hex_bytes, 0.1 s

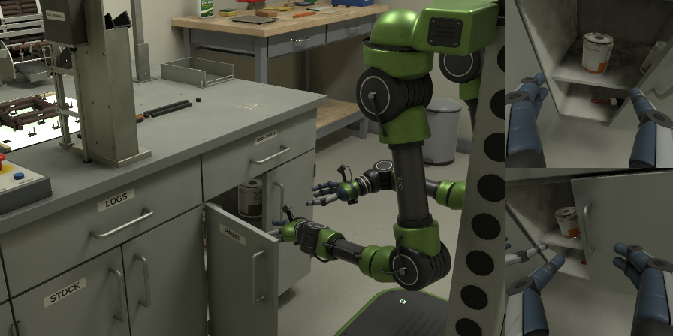R 195 778 1665, -89 34 30, 32 0 95, 71, tips 0 -45 145, 12 44 147, -12 44 147. L 30 825 1519, -78 34 53, 56 -1 83, 122, tips 0 70 146, 12 -69 147, -12 -69 147. Camera 1310, 0 38 93, 100 0 0

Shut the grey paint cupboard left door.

8008008008008008006F280080080080080080080080080087F7E07908307587EB14B8007E7800800812801800815800
